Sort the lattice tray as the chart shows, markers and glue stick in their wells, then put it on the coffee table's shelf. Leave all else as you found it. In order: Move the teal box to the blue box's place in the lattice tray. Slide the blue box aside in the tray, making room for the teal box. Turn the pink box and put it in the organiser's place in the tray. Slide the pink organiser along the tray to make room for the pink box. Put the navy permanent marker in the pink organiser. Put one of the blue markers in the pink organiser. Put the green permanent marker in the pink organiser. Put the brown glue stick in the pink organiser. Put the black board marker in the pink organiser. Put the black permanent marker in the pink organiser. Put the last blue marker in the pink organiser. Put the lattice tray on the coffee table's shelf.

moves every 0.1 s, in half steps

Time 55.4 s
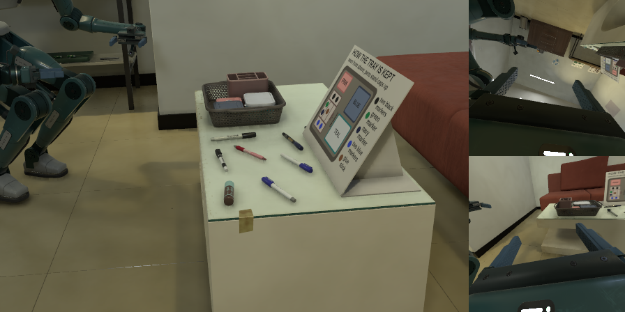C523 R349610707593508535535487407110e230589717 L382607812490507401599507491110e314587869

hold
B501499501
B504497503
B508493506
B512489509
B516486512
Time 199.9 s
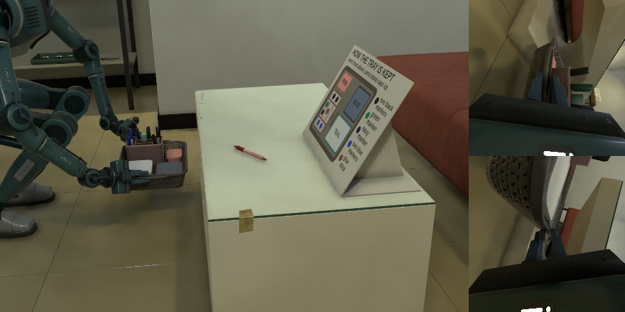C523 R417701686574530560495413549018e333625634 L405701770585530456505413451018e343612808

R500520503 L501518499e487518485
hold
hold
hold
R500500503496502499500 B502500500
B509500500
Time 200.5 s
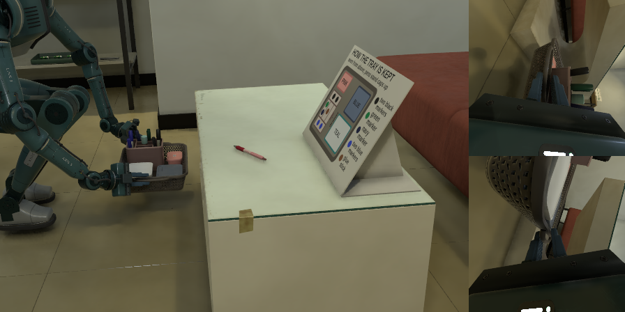C523 R417703686574530560495413550018e335625636 L406703770585530456506413451018e341614806

B520500500
B532500500
B542500500
B550500500
B558500500
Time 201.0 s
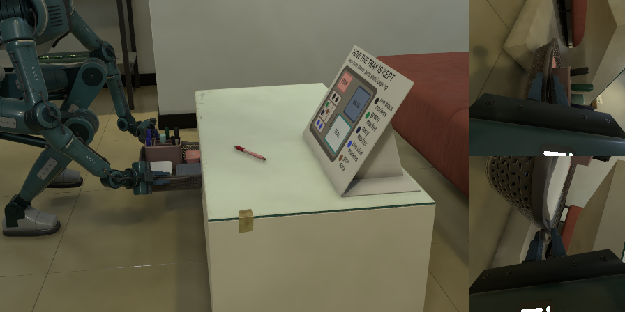C523 R435703687574530560496413550018e352626638 L423703772585530456506413451018e359614808

B563501500
B565501500
B566501500
B565500500
B561500500
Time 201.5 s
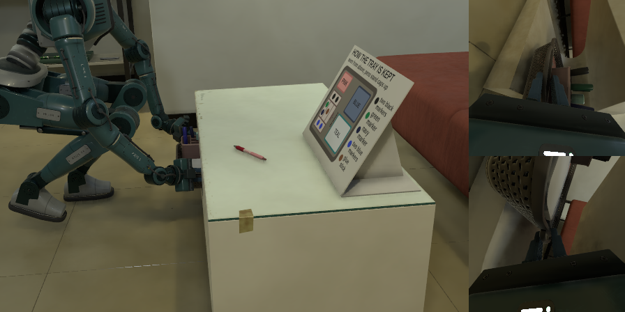C523 R473703692574530560496413550018e387626642 L462703776585530456506413451018e394614812

B554500500
B547500500
B538500500
B528500500
B517500500
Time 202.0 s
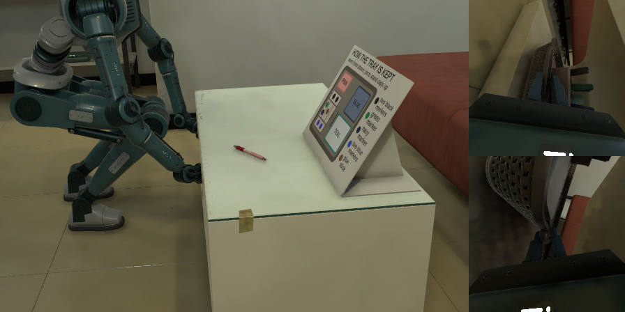C523 R494703694574530560496413550018e411626644 L483703778585530456506413451018e417614814

hold
hold
hold
hold
hold
hold
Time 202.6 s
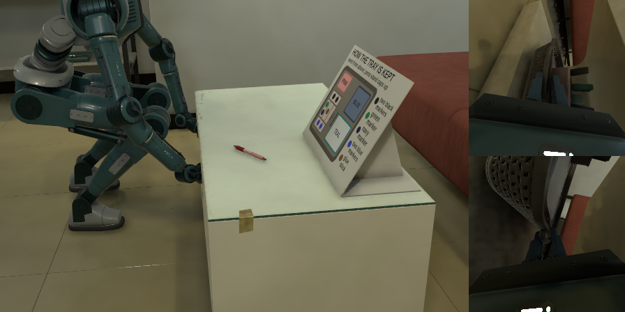C523 R495703694574530560496413550018e412626644 L483703778585530456506413451018e419614814

R502504504e511498500
Re521494495
R500502503e520492491
Re518492490
R499502504e521492490
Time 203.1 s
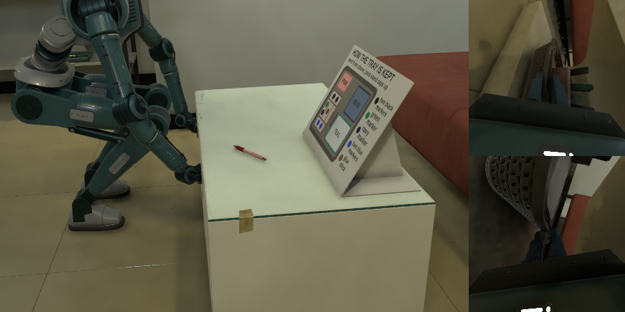C523 R495703694575530559495413550018e417624643 L483703779585531456506413451018e419614814

Re522490491
Re524490492
R499500504e522490494
Re524490495
R496502504497498503500e525488494
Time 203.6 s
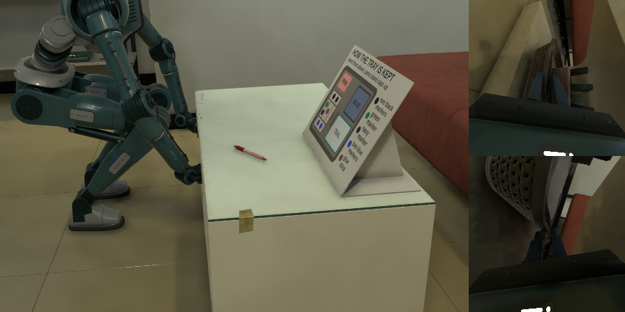C523 R495703694575530559495414550018e423621641 L483703779585531456506413451018e419614814

Re527488495
R496508502 L503506494
R497512497497498500500 L501514490
R494516494 L500518489
R496518496 L501516490
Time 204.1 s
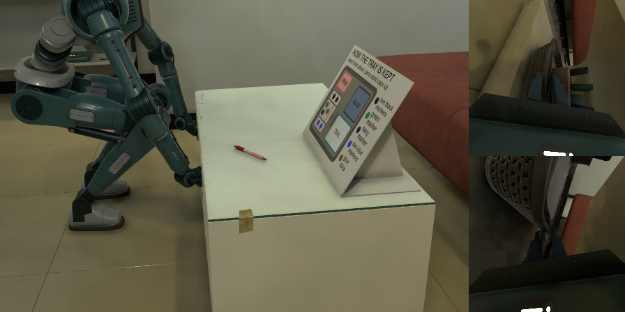C523 R495705692575531559496414550018e426620643 L483706777585530456506413451018e418617810

R496518499 L503516491
R497516503 L501514496
R497516503 L501512499
R499514504 L504512498
R496516504 L503514500503500500500
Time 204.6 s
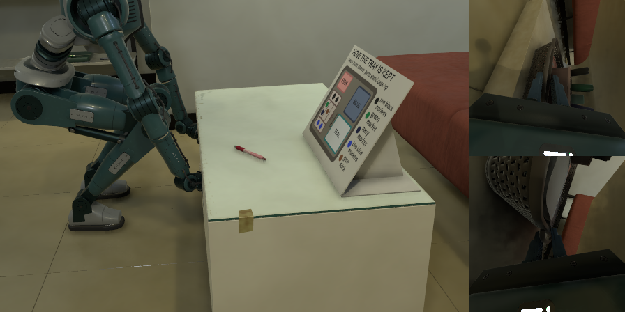C523 R495708691575530559495413550018e426623650 L483709776585530456505413451018e416620804

R496518504 L501514499
hold
hold
hold
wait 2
R496520504494498506522 L500516497506500506522
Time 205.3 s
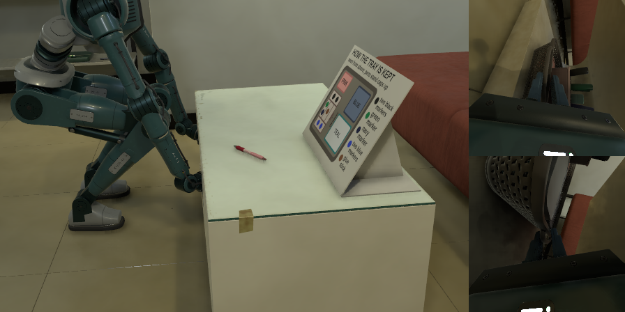C523 R495708691575528560494413549018e426623654 L483709776585528456504412452018e415622800

hold
hold
hold
hold
hold
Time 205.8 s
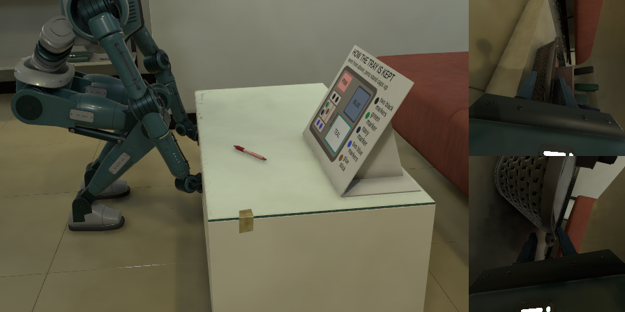C523 R495710692574531560495414551040e426624656 L483711776585531456506413450040e415622799

L500500503
hold
hold
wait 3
R499502499
L499500499
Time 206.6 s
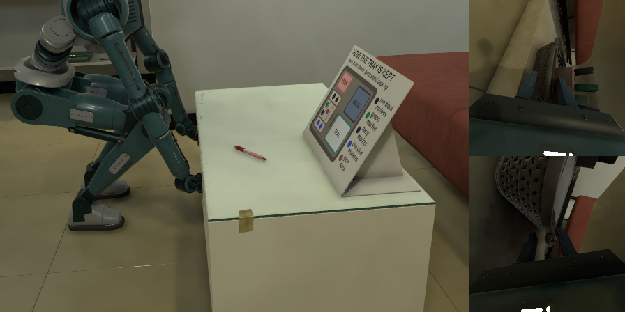C523 R495711692574531560496414551040e426624656 L483711776585531457506414450040e415622799

R497500500
hold
hold
R494494494 L493494504
R488486489 L486486509
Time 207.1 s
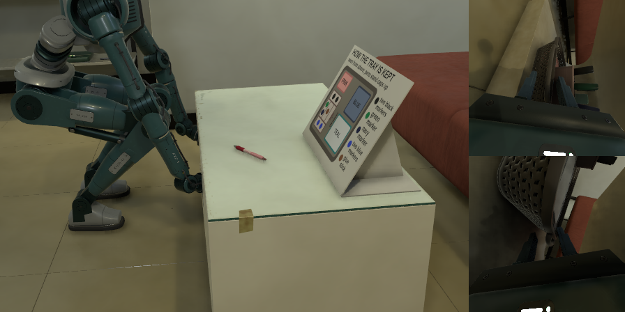C523 R494710692574531560496414551040e426623653 L483711776585531456506414450040e415621802

R486482486 L485482510
R487482490 L486484506
R491490495 L492490503
R499496499
hold
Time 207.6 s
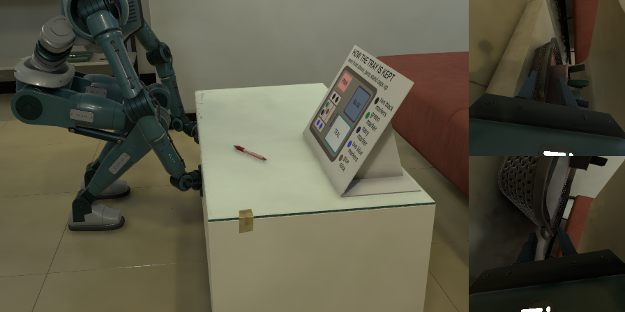C523 R491707689574531560496414551040e425621643 L480707778585531457506414450040e416618811

hold
hold
B499500500
B492500500
B479500500
B465500500
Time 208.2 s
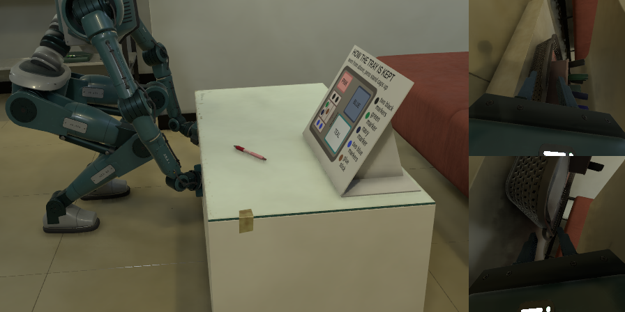C523 R486707689574531560496414551040e421621642 L474708777585531456506414450040e412618810

B453500500
B445500501
B440500501
B440500500
B444500500
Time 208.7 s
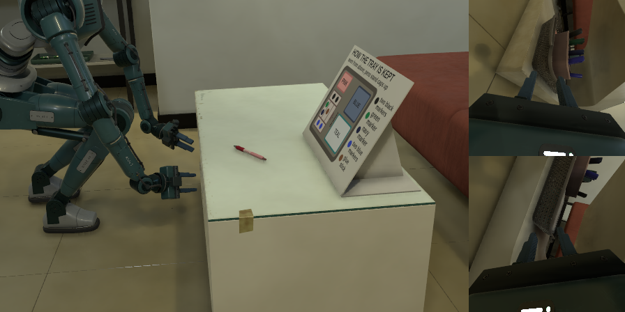C523 R455707686574531560496414551040e392621639 L444707774585531457506414450040e383618807

B452500500
B463500500
B476500500
hold
hold
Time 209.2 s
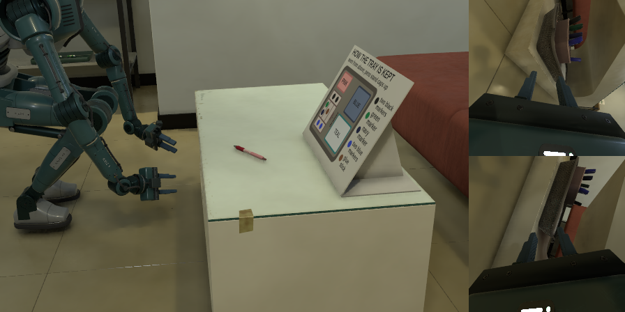C523 R441707685574531560495414551040e374621638 L429707773585531457506414450040e366618805

hold
hold
hold
hold
hold
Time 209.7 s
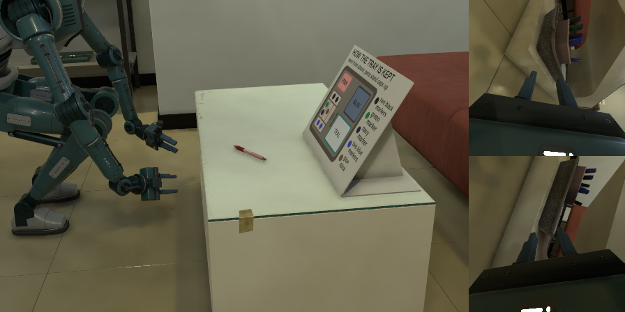C523 R442707685574531560496414551040e375621638 L430707773585531457506414450040e366618806

hold
hold
hold
hold
hold
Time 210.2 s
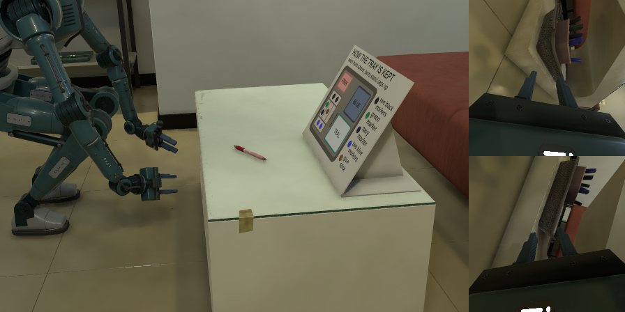C523 R442707685574531560496414551040e375621638 L430707773585531457506414450040e366618806

done
